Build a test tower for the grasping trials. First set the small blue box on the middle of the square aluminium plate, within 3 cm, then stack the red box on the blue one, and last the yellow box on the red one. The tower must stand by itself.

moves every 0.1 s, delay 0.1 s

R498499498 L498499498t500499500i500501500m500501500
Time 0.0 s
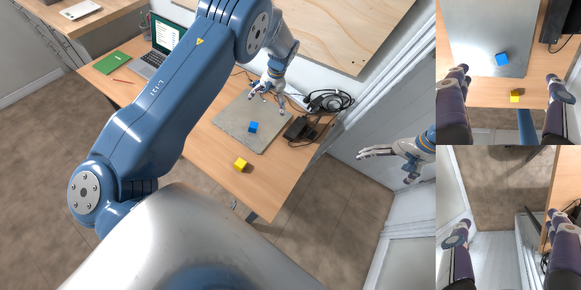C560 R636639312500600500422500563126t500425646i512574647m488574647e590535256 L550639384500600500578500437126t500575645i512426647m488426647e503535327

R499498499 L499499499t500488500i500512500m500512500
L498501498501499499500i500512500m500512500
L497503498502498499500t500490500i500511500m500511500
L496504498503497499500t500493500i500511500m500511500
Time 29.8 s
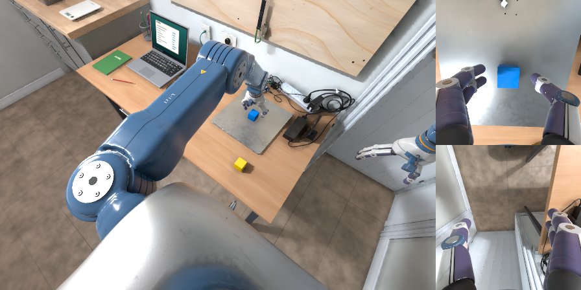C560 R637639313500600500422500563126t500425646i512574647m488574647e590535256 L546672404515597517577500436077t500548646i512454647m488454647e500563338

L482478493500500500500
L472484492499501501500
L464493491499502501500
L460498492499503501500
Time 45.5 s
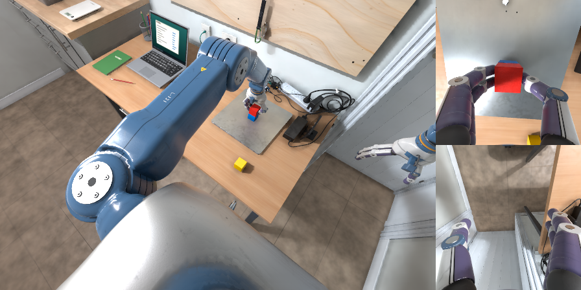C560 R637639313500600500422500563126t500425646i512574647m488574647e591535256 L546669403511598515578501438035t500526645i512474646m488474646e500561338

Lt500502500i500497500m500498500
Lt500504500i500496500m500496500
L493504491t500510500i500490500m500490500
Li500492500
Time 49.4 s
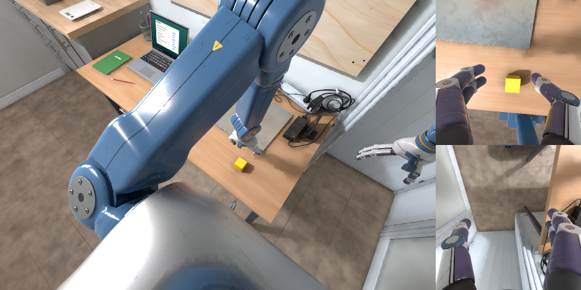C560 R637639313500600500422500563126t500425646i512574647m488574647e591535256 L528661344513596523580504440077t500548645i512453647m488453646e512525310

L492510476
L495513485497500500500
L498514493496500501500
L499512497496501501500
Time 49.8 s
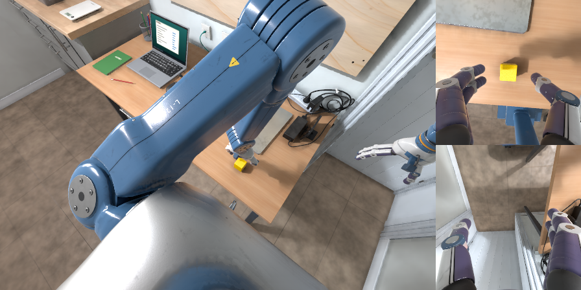C559 R637639313500600500422500563126t500425646i512574647m488574647e591535256 L525666336514597521580502440077t500548645i512453647m488453646e518528305

L499508498497501501500
L499504498
hold
hold
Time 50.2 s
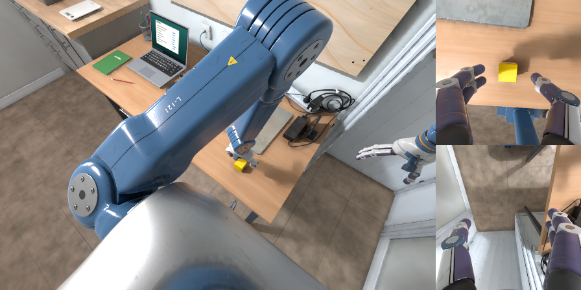C560 R637639313500600500422500563126t500425646i512574647m488574647e591535256 L525669336512598517579501439077t500548645i512453647m488453646e517531309

hold
hold
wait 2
L499501497
hold
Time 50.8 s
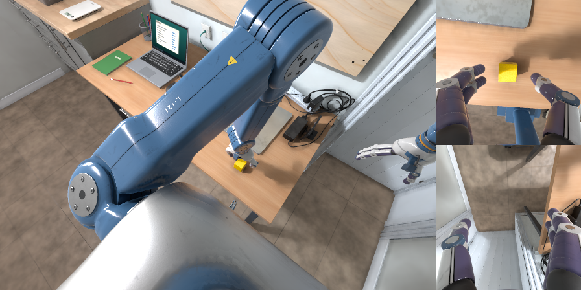C560 R637639313500600500422500563126t500425646i512574647m488574647e591535256 L525669336512598518579501439077t500548645i512453647m488453646e517531309

hold
hold
L498501498
L498503498
L499505498
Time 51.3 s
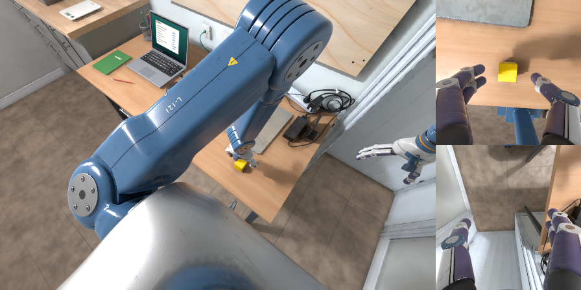C560 R637639313500600500422500563126t500425646i512574647m488574647e591535256 L525669336512598518579501439077t500548645i512453647m488453646e517532309

L499506498
L499506498
L499505498
L499505498
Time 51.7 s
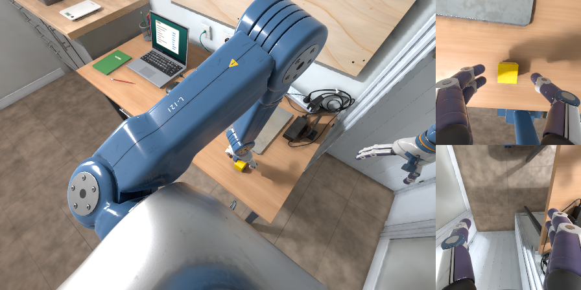C560 R637639313500600500422500563126t500425646i512574647m488574647e590535256 L525672336512598517579501439077t500548645i512453647m488453646e518534311

L499506498
L499505498
L499505498
L499505498
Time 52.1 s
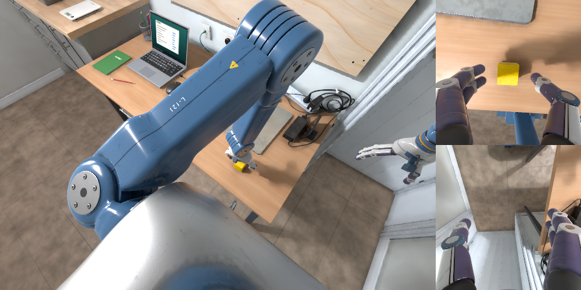C560 R637639313500600500422500563126t500425646i512574647m488574647e591535256 L525674336513598517579501439077t500548645i512453647m488453646e518536312

L499505498
L499505498
L499505498
L499506498
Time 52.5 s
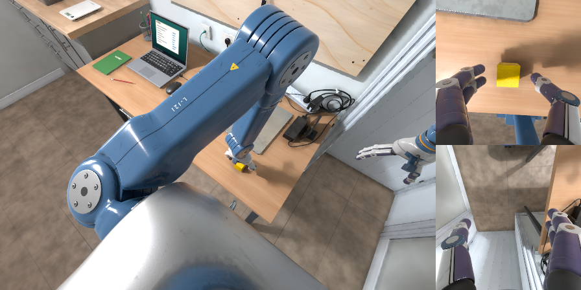C560 R637639313500600500422500563126t500425646i512574647m488574647e591535256 L525677336513598517579501439077t500548645i512453647m488453646e518538314

L499506498
L499505499
L500505499
L500505498
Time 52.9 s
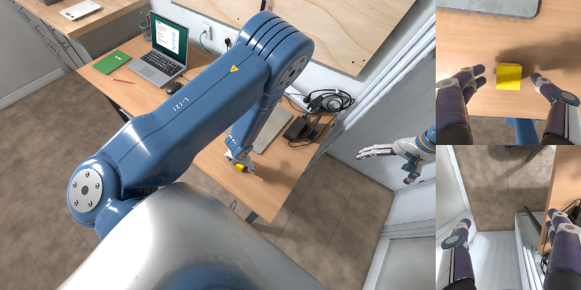C560 R637639313500600500422500563126t500425646i512574647m488574647e591535256 L525679336513598517579501439077t500548645i512453647m488453646e518541315

L499504498
L499504498
L499503498
hold
